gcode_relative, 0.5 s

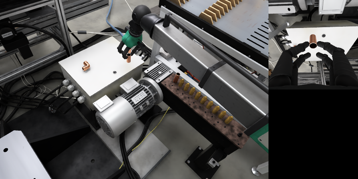R 970 -107 132, 27 0 -96, 0 100 0, 20, tips 18 -18 147, 18 18 147, -18 16 146, -18 -16 146. Camera 473 386 759, 39 -46 -80, -68 -73 9

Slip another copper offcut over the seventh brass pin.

G91 G1 X-93.8 Y-40.6 Z0.1 A0.0 B0.0 C0.0 S16.8
